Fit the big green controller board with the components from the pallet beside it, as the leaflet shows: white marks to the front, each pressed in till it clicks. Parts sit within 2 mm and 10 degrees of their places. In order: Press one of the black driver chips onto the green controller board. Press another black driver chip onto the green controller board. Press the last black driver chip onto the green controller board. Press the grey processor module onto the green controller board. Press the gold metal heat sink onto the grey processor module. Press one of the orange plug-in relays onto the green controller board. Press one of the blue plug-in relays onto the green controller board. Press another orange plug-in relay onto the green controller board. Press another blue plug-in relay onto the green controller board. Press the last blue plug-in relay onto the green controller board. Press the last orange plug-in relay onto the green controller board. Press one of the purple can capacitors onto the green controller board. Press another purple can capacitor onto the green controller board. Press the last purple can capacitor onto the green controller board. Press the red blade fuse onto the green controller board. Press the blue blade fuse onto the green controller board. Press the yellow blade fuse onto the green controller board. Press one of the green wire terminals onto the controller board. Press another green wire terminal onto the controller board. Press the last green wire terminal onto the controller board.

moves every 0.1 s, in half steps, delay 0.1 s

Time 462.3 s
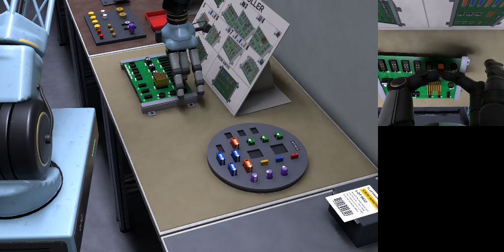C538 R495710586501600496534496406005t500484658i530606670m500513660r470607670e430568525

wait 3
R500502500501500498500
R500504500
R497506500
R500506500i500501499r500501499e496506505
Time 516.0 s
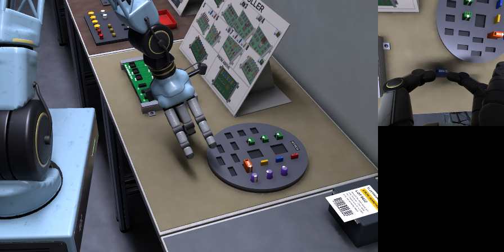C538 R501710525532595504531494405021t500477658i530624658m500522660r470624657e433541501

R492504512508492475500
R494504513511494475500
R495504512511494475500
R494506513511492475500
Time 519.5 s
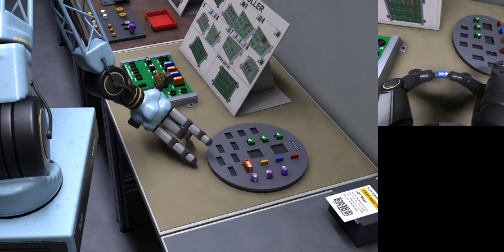C538 R499718533566571526542495409032t500471658i530622660m500526660r470625657e414561519

R482480493e507472477
R479476490500502500500e512466473
R484480491e511472478
Ri500503497
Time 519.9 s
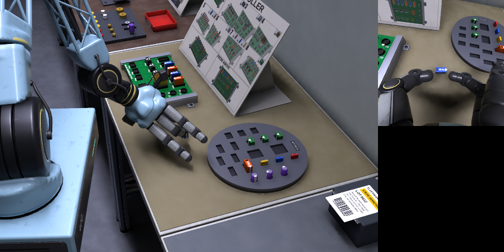C538 R495714531566571526541495409032t500471658i530621661m500526660r470625657e415554514

hold
R499500502
Ri500503497
hold
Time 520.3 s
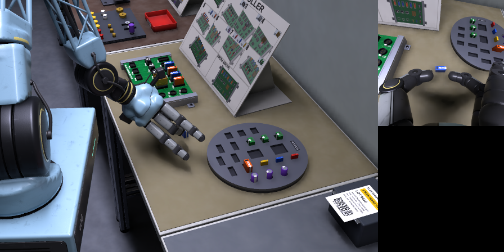C538 R494714531566571525541494409032t500471658i530620661m500526660r470625657e415554514

Ri500503497
R501500498499496502500t500502500i500506495m500498500
R506498500496482507500t500505500m500494500
R509498502492468512500t500509500m500491500
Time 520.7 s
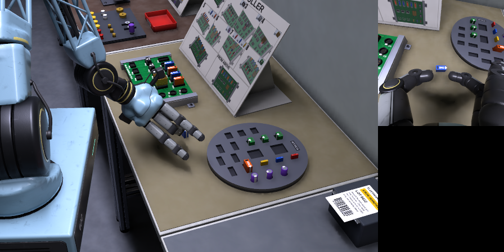C538 R494713531565571526542494409031t500471658i530619662m500526660r470625657e416553514

R512498502489462517500t500510500m500495500
R507498501487460518500t500503500m500494500
R506498502487458518500t500501500
R507498501486458517500t500501500
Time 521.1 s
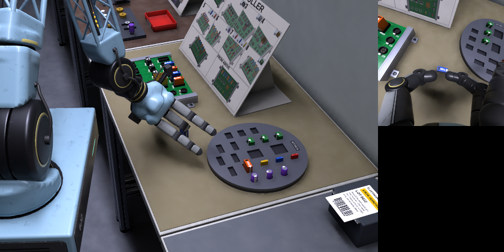C538 R495713532550579535564493424015t500480658i530624657m500519660r470625657e434546507

R507498501484460515500t500503500
R504498501486460514500t500500499i500499500m500498499r500498501e578474448
R506498502484462513500t500501500i500500499m500499500r500499500
R506498502484464510500t500501500i500501499r500501500
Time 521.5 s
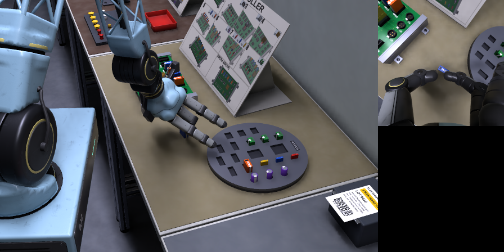C538 R496714533531587538584493447011t500481658i530624658m500516660r470624657e451540497

R504498501485466508500t500502500
R504498501485466508500e563490457
R506498502484466507500
R505500504483468504500
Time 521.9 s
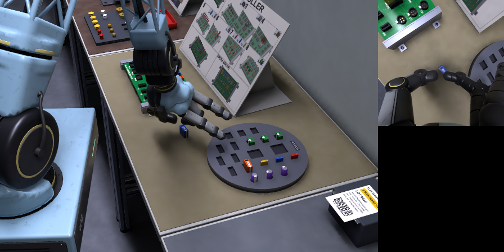C538 R497713533517593533595493471010t500482658i530625656m500515660r470625657e463537488

R505500504485470503500
R503500503485470503500
R505500504480462502500e579512454
R508500506476452501500e578520461
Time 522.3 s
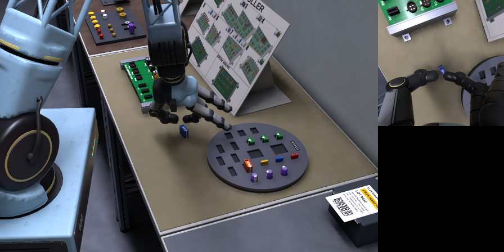C538 R498713534508597524600493495009t500482658i530625657m500515660r470625657e476538480

R505500507474446499500
R503504505473444495500
R503506505478456495500
R499508504488474495500
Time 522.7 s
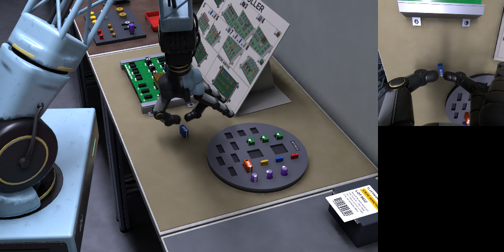C538 R499714535504600508594493535009t500482658i530625657m500515660r470625657e488542476

R500506500494490498500
hold
R500500500500500500500
R500500500
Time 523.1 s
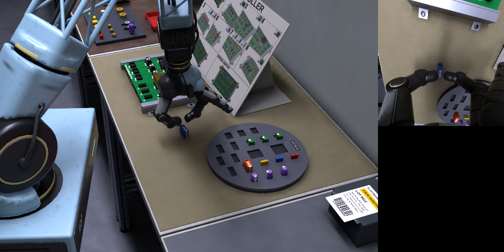C538 R499715535506600502589494546009t500482658i530625657m500515660r470625657e489544478

hold
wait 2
R499500502
hold
hold
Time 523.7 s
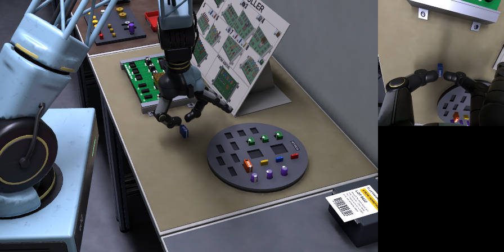C538 R499715535506600502589494546009t500482658i530625657m500515660r470625657e489544478

hold
R500508497
R498516496
R500518497
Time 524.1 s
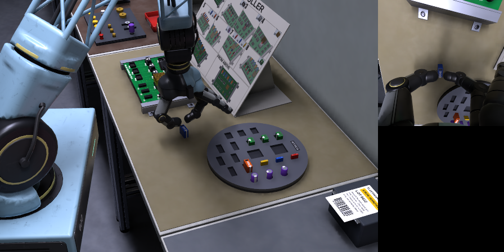C538 R499717535505600502589494546009t500482658i530625657m500515660r470625657e489545480

R500514500
R500510500
R498508499
hold
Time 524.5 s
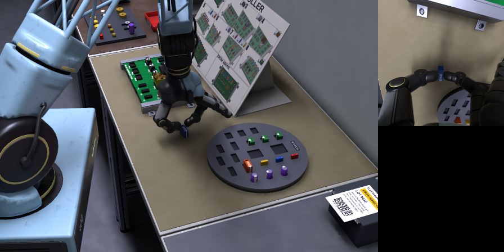C538 R499719535505600502589494546009t500482658i530625657m500515660r470625657e489546481

hold
hold
Rt500503500m500497500
Rt500502499i500499501m500496498r500499501
Rt500501500m500498500r500500501
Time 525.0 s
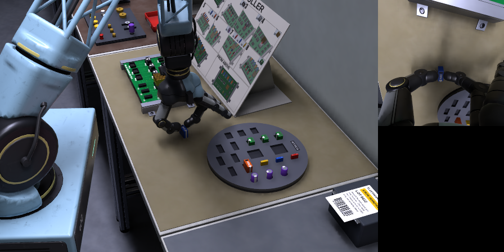C538 R499720535506600502589494546009t500483658i530625657m500515660r470625657e489547482

Rt500501499m500497498r500499501
Rt500502499i500497503m500496498r500495505
Ri500495504
R500496500t500503498i500494505m500496498r500496503
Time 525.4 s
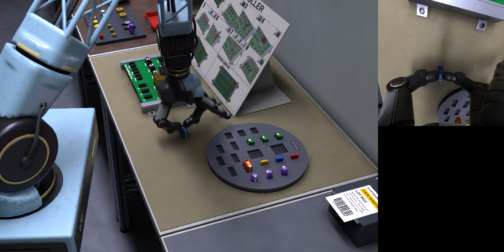C538 R499720535506600502589494546006t500484658i530624658m500513660r470622659e489547482

R500490500i500494505m500495498r500497503
R500482500t500504498i500492506m500494498r500495504
R500472500i500492506m500493497r500492506
R500468500t500505498i500492506r500492506
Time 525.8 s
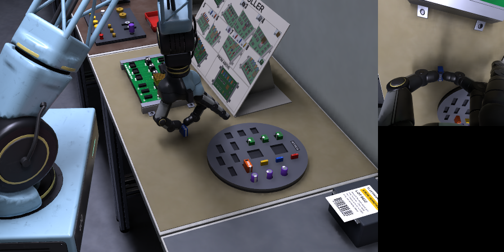C538 R499718535506600503589494546006t500484658i530617664m500513660r470617663e489545480

R500472500i500492505r500493505
R501480498t500504498i500493504m500494497r500494504
R500488500i500496502
R500494500i500496502m500495498r500498501
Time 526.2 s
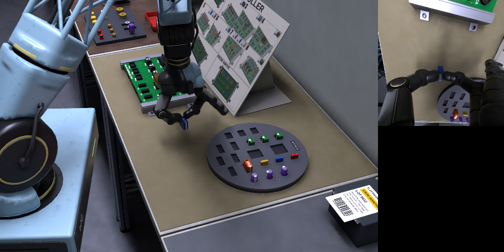C538 R499712535506600503589494546005t500484658i530606671m500513660r470608670e488542476

Rt500503498i500496502
Rm500496498
Ri500499500
Ri500502499r500501499
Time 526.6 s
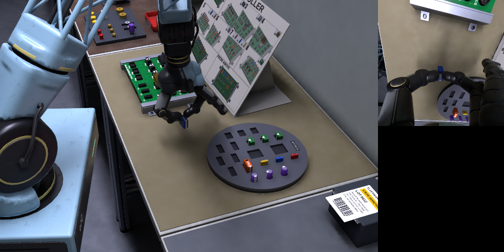C538 R499711535506600502589494546005t500484658i530601673m500513660r470606671e488542475

Ri500512493r500509494
R498498499r500511492
Ri500511492r500511492
Ri500511492r500509493
R500500500i500511492r500509492
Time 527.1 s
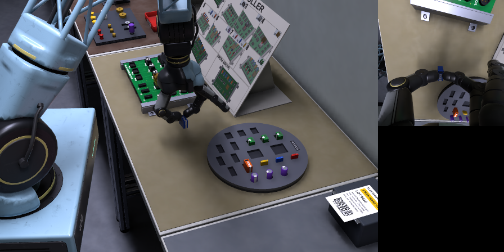C538 R499711535506600502589494546005t500484658i530613667m500513660r470616664e488541475

Ri500510492r500508493
hold
hold
hold
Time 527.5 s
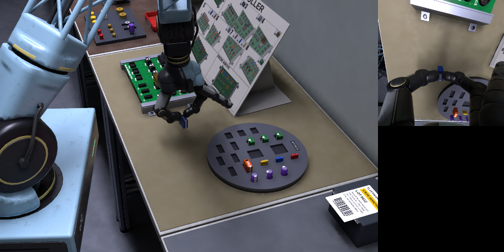C538 R499711535506600502589494546005t500484658i530624658m500513660r470626656e488541475

hold
R499478504e500490484
R497458516500506500500e494482476
R493448542501520498500e482484493
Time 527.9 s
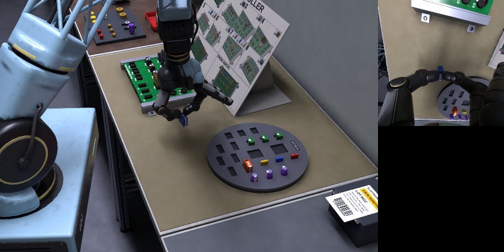C538 R499708536506600503589494546005t500484658i530625657m500513660r470627655e488541474

R489454572500534500500e474494518
R485468592500550500500e471508544
R484480599500562500500
R483486601500568500500
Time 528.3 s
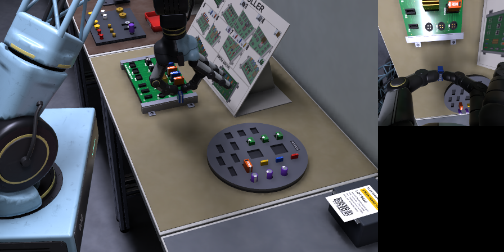C538 R496699554506600500599494510005t500484658i530625657m500513660r470627655e481541481

R483492604500574497500
R483496604500578497500
R482496605501578498500
R483500604501578498500e465548572
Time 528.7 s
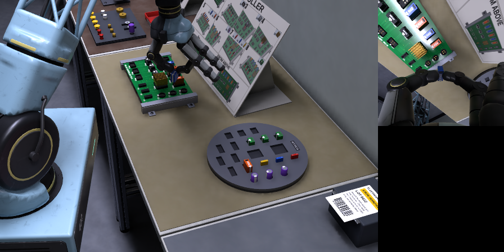C538 R493698574506600496592493461005t500484658i530625657m500513660r470627655e475546493

R484504602500576497500e468554572
R484508602500570497500
R483512604501564498500
R482518598501552498500
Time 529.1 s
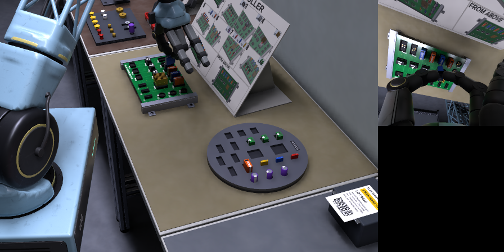C538 R489699596504600492556491418005t500484658i530625657m500513660r470627655e467558509

R487526589501540498500
R490534568501524498500
R492540543
R496534520503500500500
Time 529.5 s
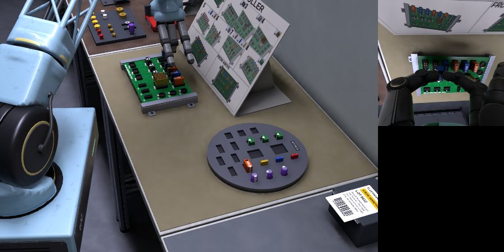C538 R486705613503600491533491406005t500484658i530625657m500513660r470627655e462574523

R499526507
R502516501
R500510500
R498506499
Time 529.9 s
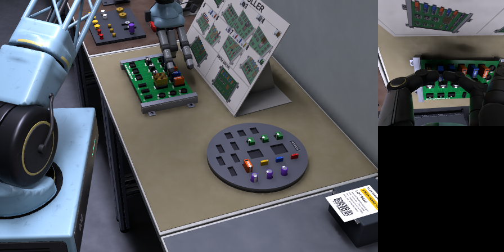C538 R486710615503600492533492406005t500484658i530625657m500513660r470627655e462579526

hold
hold
hold
hold
R501498498506500502500
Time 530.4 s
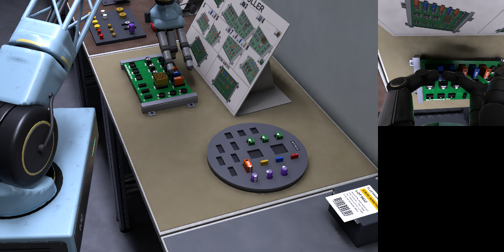C538 R486711615503600492534492406005t500484658i530625657m500513660r470627655e462579526

R500500497510500506500
hold
R500500500
R496504502
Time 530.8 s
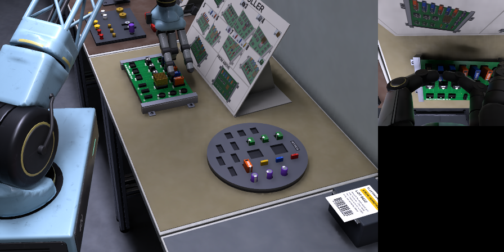C538 R486711615500600497534497406005t500484658i530625657m500513660r470627655e465577524

R497506500
R501504498
R504504498497500500500
R503506497496500499500
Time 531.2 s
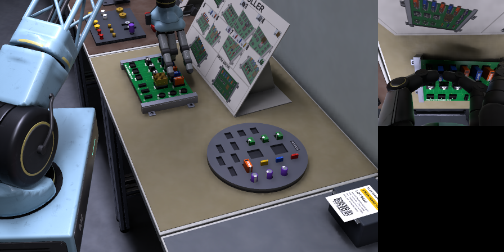C538 R485712615500600497534497406005t500484658i530625657m500513660r470627655e464578524

R500506500496500499500
R497506500
R499510502
Ri500502498
